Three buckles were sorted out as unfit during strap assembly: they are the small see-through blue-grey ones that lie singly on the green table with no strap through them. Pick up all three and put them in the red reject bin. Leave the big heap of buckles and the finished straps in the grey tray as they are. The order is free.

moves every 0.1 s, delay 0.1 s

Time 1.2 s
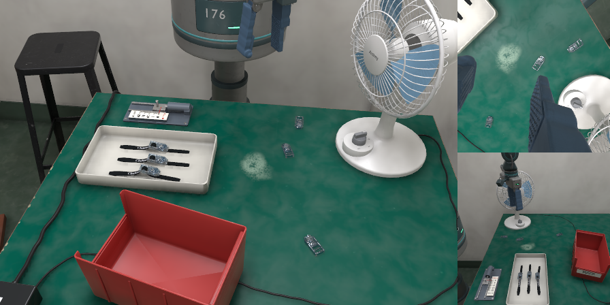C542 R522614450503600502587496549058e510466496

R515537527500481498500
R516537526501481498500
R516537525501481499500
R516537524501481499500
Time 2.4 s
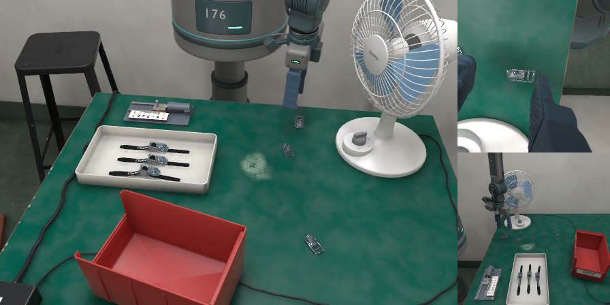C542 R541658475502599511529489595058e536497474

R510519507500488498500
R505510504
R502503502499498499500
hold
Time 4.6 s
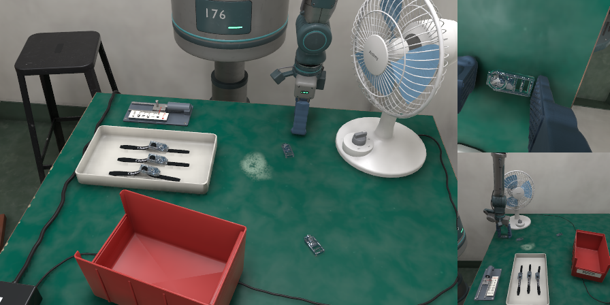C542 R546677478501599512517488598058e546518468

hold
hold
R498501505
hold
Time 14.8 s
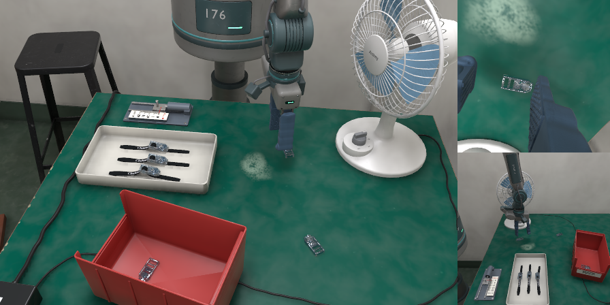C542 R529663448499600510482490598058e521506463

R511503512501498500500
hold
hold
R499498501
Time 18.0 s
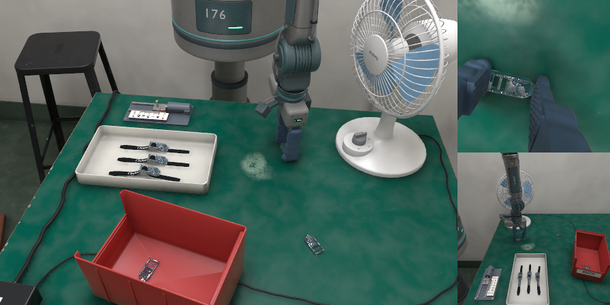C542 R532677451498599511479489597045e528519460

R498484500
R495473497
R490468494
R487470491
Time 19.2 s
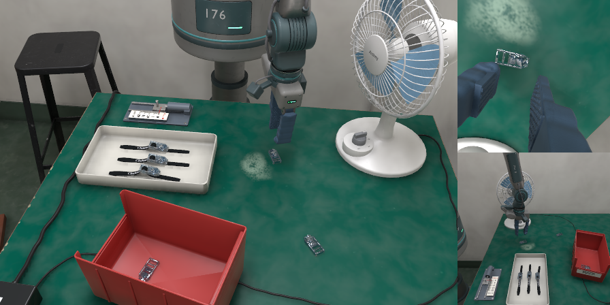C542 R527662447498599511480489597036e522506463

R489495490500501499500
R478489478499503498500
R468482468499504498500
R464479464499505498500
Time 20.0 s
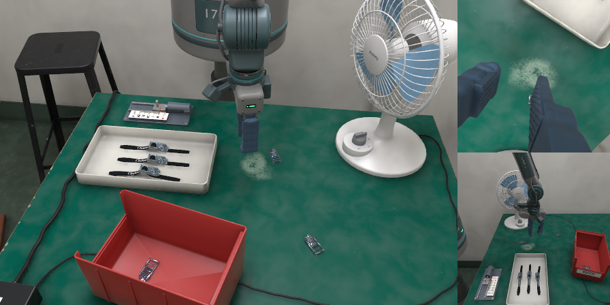C542 R507649424503600509489492599036e504501463

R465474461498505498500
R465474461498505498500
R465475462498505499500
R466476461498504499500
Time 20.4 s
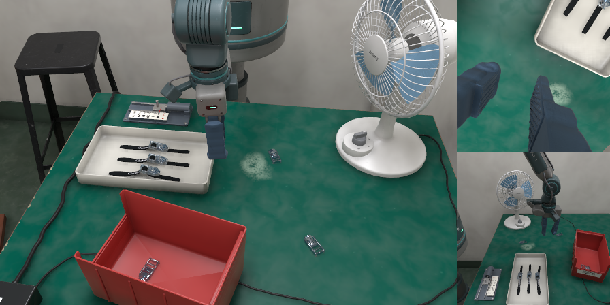C542 R492639407507600506496494600036e493500463

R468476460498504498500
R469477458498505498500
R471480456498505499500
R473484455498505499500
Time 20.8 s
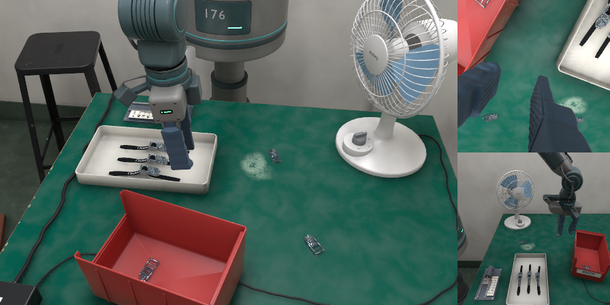C542 R479630390510599504502496600036e485504462

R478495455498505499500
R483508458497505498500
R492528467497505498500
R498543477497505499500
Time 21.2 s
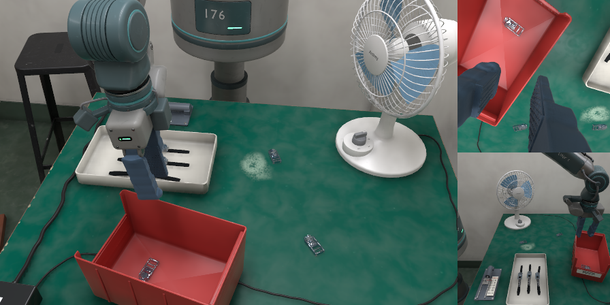C542 R470630372512599501509498600036e479521456

R503553487497505499500
R505556493497505499500
R505558497497505498500
R505558500497504499500
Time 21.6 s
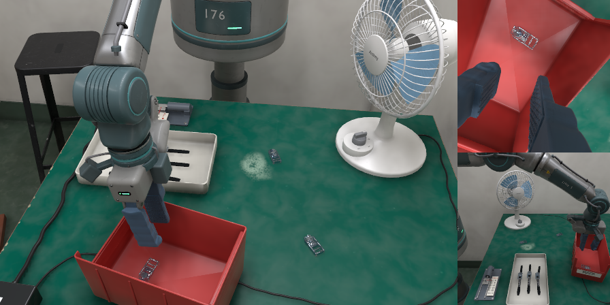C542 R471652366514599498516500599036e478543452

R503547502497503499500
R502533502
R501518501
R501510502
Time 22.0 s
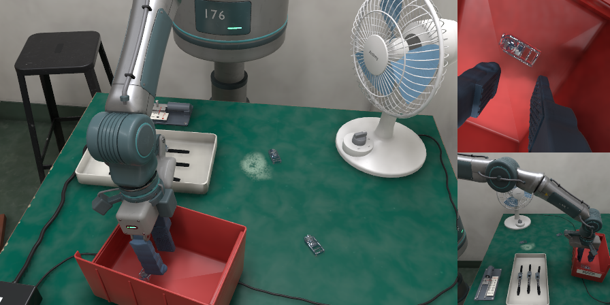C542 R471669366516599495519502598036e478560452

hold
R501500502500501500522
hold
hold
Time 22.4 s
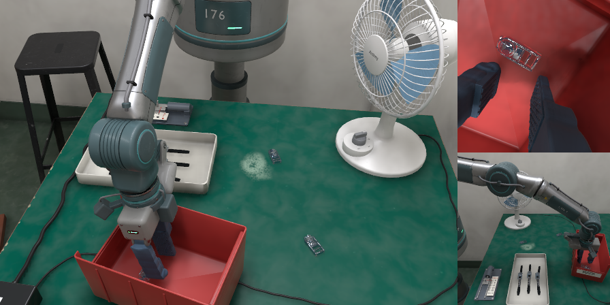C542 R471671365516599495520502598039e478564453

hold
hold
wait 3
R502497504
hold
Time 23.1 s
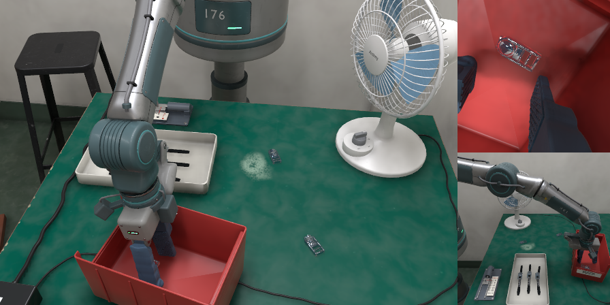C542 R471671365516599495520502598058e478565453

hold
hold
R500482502
R499465502
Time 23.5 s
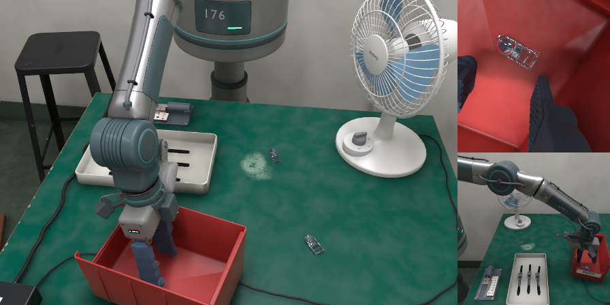C542 R472671366516599495520502598058e478563452

R498450502
R498447506
R497445508500499501500
R496447513501497501500
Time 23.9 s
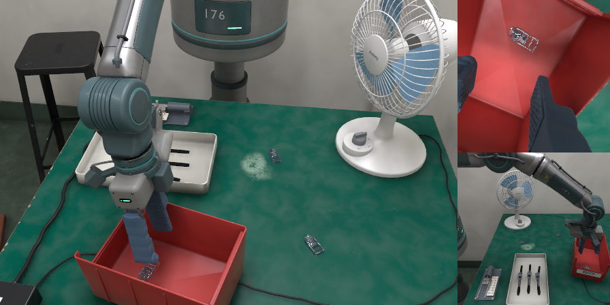C542 R471651366515599494520503598058e478544452

R499458523502496501500
R504472532503495501500
R514488541503493502500
R523499546503493502500
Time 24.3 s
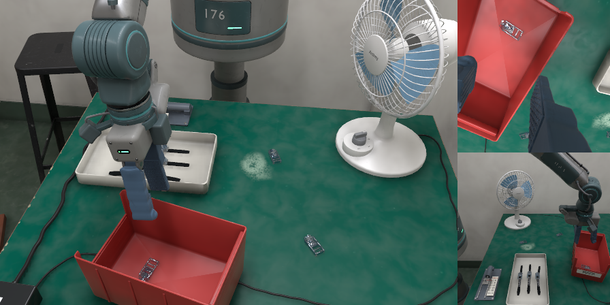C542 R471637376514599497515501599058e478522456

R529507548503493502500
R530510546503494502500
R531512544503494502500
R531514542503494502500
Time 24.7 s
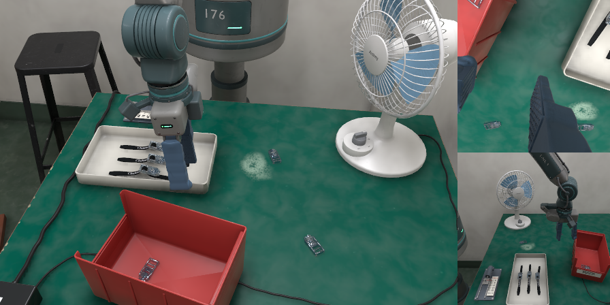C542 R482640395511599501505499600058e484508460

R532515542503493502500
R532514542502493502500
R532514542502494502500
R531515541502494502500
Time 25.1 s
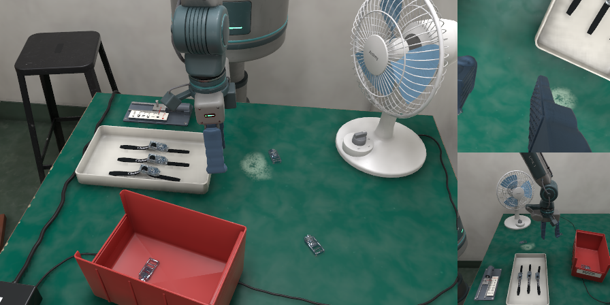C542 R495647412507600504496496600058e492503462

R531517539503493502500
R532518539502493502500
R533519539502494502500
R533519538502494502500
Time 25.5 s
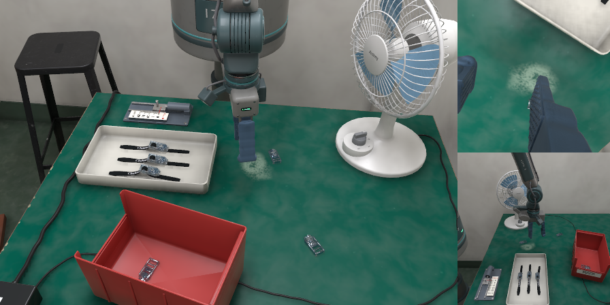C542 R508654429503600508487493599058e502502462

R533520536502494502500
R531519535502494502500
R524515528501495502500
R515511519501496502500
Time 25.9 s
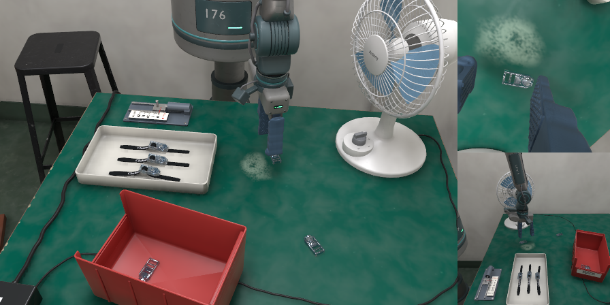C542 R522663443499599510479490597058e515506462

R506506510501497501500
hold
R499499501500500499500
hold
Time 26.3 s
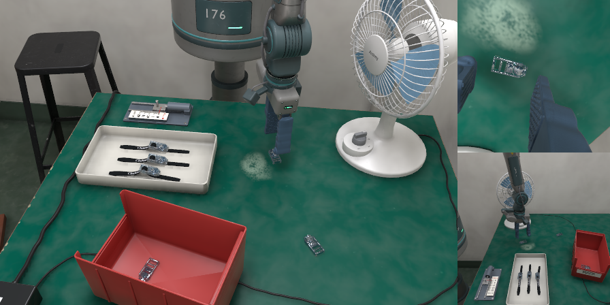C542 R524665446497599511475489596058e521509462

hold
hold
hold
R499499500
R498499499
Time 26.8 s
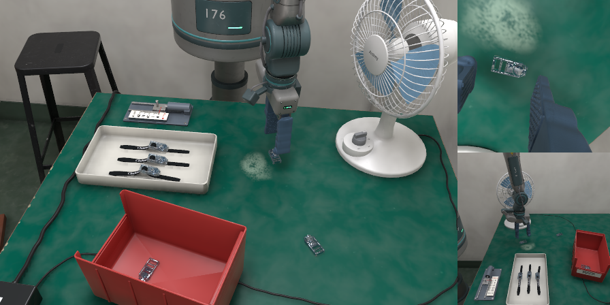C542 R524665446498599511476489596058e520509462

hold
hold
hold
R500508502
R500518502
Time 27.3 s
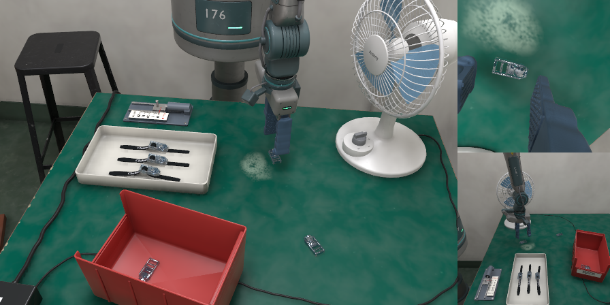C542 R524665446498599511476489596058e520509461

R499523502
R499521501
R499516502
R500511502
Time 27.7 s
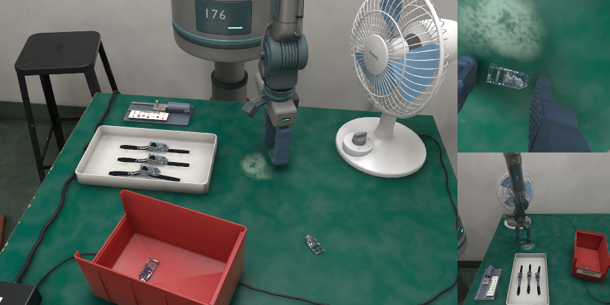C542 R524674446497599511476489596058e521517458

R500505501
hold
R499500501
hold
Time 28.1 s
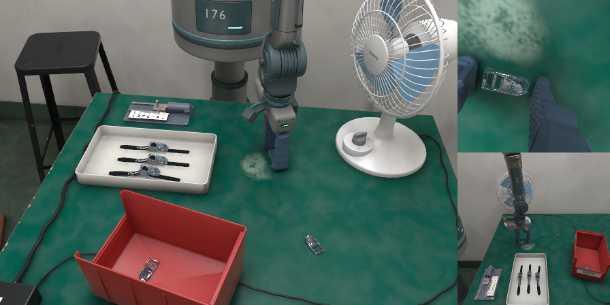C542 R524677447498599511476489596058e521519457

R499500501500501500478
hold
hold
hold
hold
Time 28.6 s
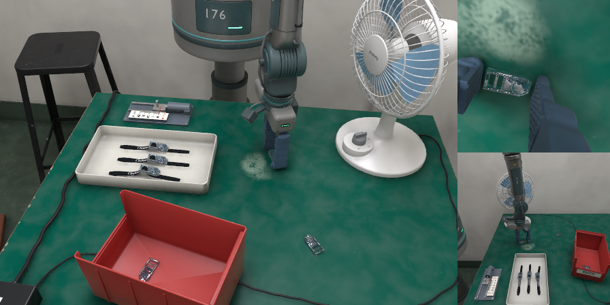C542 R524677446498600510476490597045e521519457

hold
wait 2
R499492502
R498484502501501500500
R497474497501507500500
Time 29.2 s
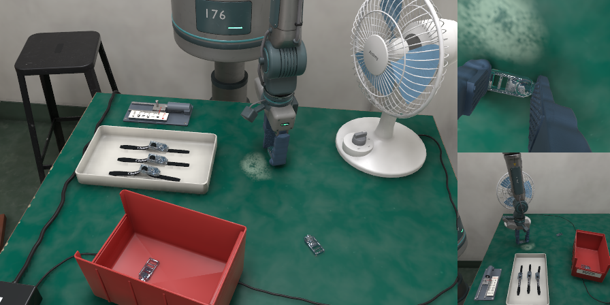C542 R524675446498599510476489597045e521519458

R495469494500514500500
R493470491500516500500
R492476490500515500500
R494486493501509500500
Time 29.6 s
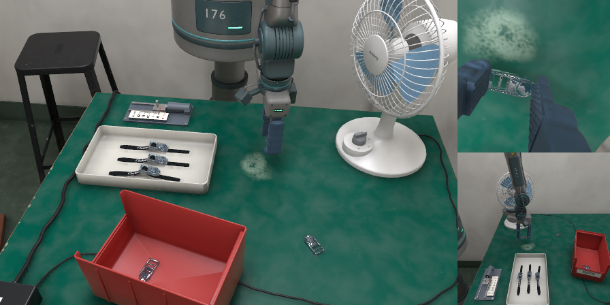C542 R522664444500599511494489599045e518509461

hold
hold
hold
R490494490499501500500
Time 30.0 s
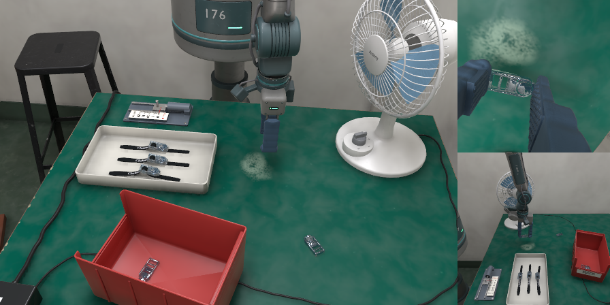C542 R521662442500599512499488599045e516507461

R480489479499502499500
R470484470499502498500
R465482466498502498500
R464479463498502499500
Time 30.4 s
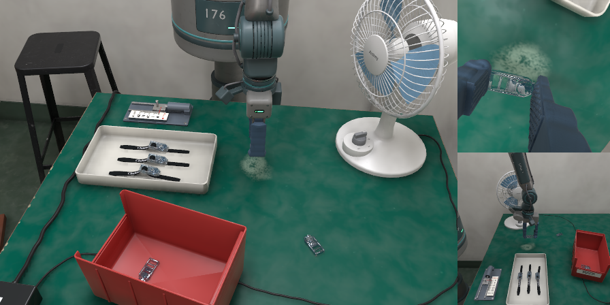C542 R513658433502599511501489599045e509505461

R465479463498503499500
R467479463498503499500
R467479463497503499500
R468478462497502499500
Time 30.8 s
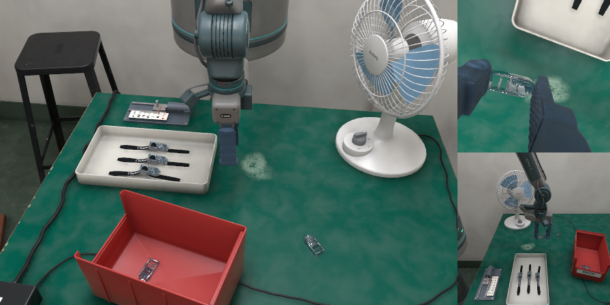C542 R499650417505600508505492600045e498504461

R469478462498502499500
R470477461498502498500
R471478461498503498500
R472478461498503499500
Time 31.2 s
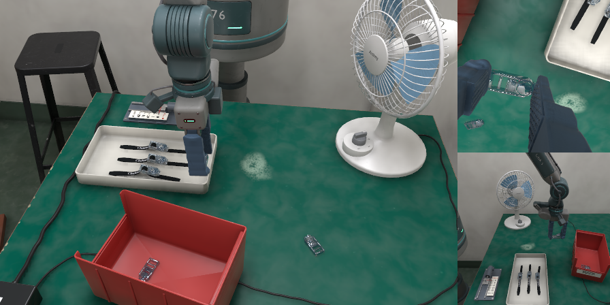C542 R486641400508600505508494600045e489505461

R473480461497502499500
R474481458497502499500
R476484457497503498500
R481492458
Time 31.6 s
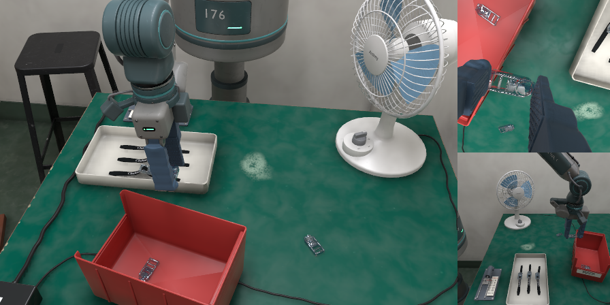C542 R475633383510599502512497599045e483512459

R487503462497503499500
R494522471497503499500
R500537480497503498500
R504548490497502498500
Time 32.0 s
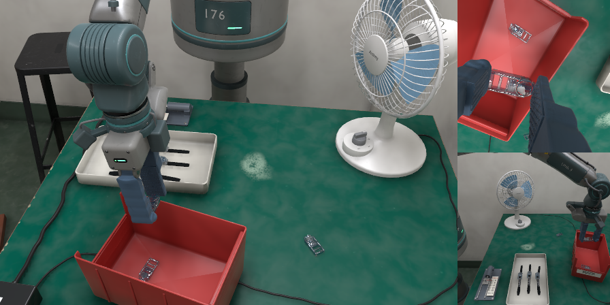C542 R470637368512599500515499599045e479529454

R505551496497502499500
R504552500497503499500
R503550502497503499500
R501541502
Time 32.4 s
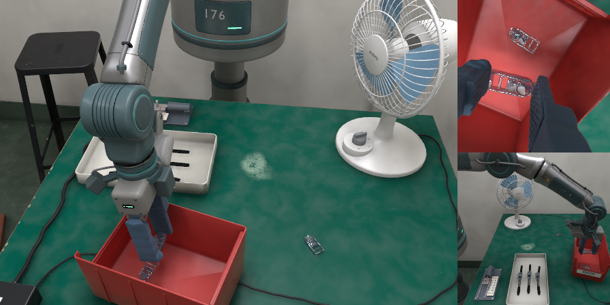C542 R471658366514599496519501598045e479548452

R501529501498501500500
R501516500
R501508501
hold
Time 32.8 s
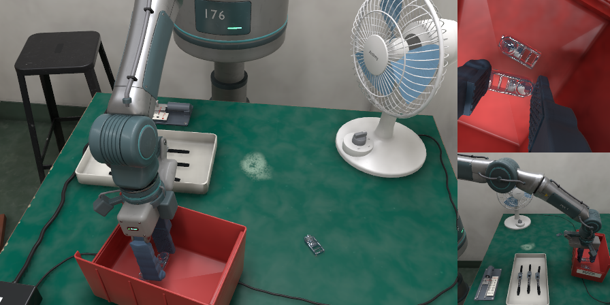C542 R471670365514599494520503598045e478561452

R501500502500500500515
R501499502500500499513
hold
hold
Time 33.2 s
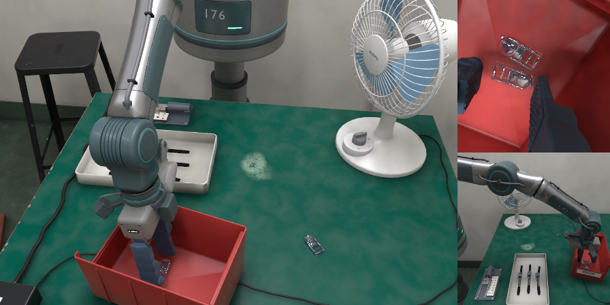C542 R471670365515599495520502598058e478563452

hold
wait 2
R501498503
R502497504
hold
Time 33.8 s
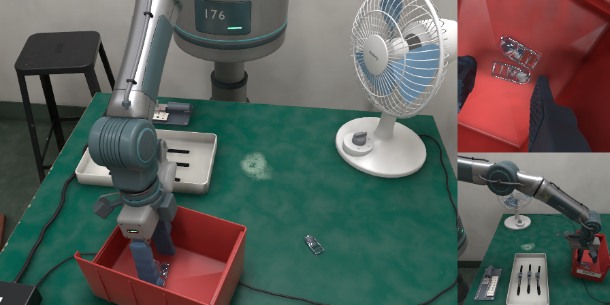C542 R471670365515599494520502598058e478563452

hold
hold
hold
R501483503
R502467503
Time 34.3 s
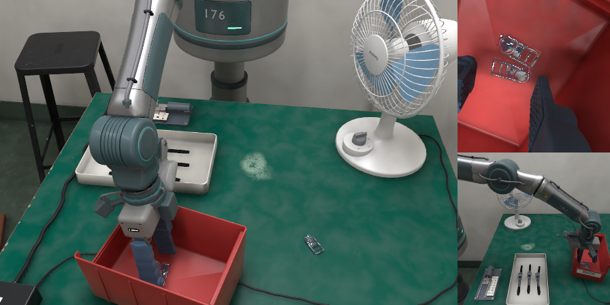C542 R472670365515599494520502598058e478562452

R503451503
R505447505500499501500
R507445504501497501500
R512447505502494501500
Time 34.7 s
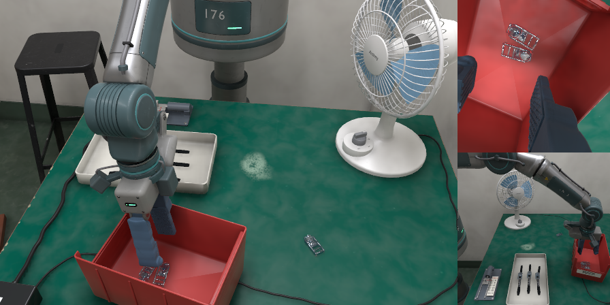C542 R473654366515599494520503598058e479542452

R521451508503491502500
R531456510503489502500
R540470511503488503500
R545485512503488503500
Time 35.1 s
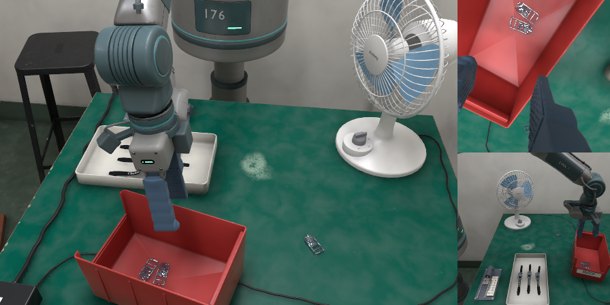C542 R481634369513599498509501600058e484525454

R548501513503488503500
R548511514503489502500
R546518514503489502500
R544522513502488503500
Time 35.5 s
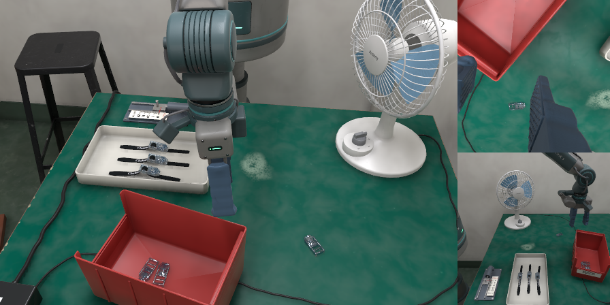C542 R500633374509600504492497600058e496520454

R542527512502488503500
R541530512502489503500
R539533511501489502500
R538534510501489503500
